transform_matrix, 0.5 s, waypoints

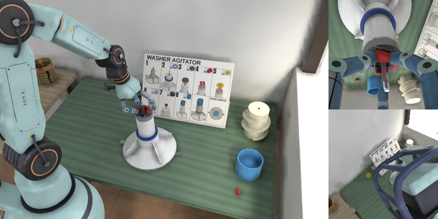R 340 -166 247, 11 -23 -97, 87 -44 21, 48, tips 0 -17 146, 14 10 147, -53 30 146. Base. Camera -355 -545 976, 67 27 -69, 31 -95 -7
matrix: 0.474 0.873 0.113 0.340 0.867 -0.442 -0.229 -0.166 -0.150 0.207 -0.967 0.247; gripper: 0.048; thumb: 0.000 -0.017 0.146; index: 0.014 0.010 0.147; middle: -0.053 0.030 0.146
base: 0.000 0.000 0.000

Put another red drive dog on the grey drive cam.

matrix: 0.467 0.883 0.047 0.341 0.882 -0.462 -0.097 -0.167 -0.064 0.087 -0.994 0.244; gripper: 0.033; thumb: 0.000 -0.012 0.144; index: 0.008 0.001 0.142; middle: -0.054 0.031 0.146
